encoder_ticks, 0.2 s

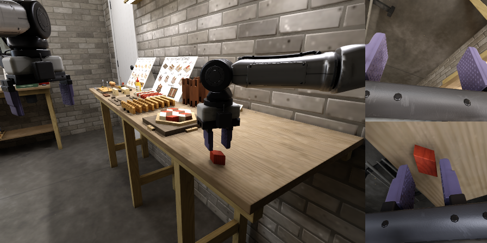R joints -28 -1 -14 116 -8 -88 55, 204 -147 55, 0 0 -100, -68 -73 0, 36. L joints 39 19 -54 85 41 -96 48, 517 106 178, 0 0 -100, 0 -100 0, 94. Torso joints 775. Base. Camera 0 294 274, 55 -78 -31, -82 -57 -3
1724,2035,1887,3365,1958,1042,2679,36,2491,2266,1431,3016,2520,960,2591,94,775,0,0,2048

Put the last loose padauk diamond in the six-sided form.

1722,2034,1886,3365,1958,1044,2679,36,2491,2266,1431,3016,2520,960,2591,94,775,0,0,2048
